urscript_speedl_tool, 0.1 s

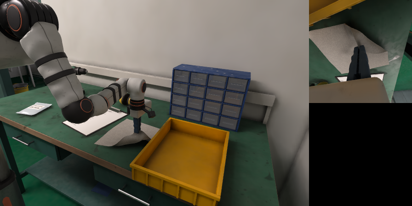R -63 436 702, 0 100 0, -44 0 -90, 2. Camera 1329, 1 39 92, 100 -4 0

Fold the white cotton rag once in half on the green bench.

speedl(in_tool([0.022, -0.155, -0.074, 0.01, -0.01, 0.39]), a=5)
rq_move(255)
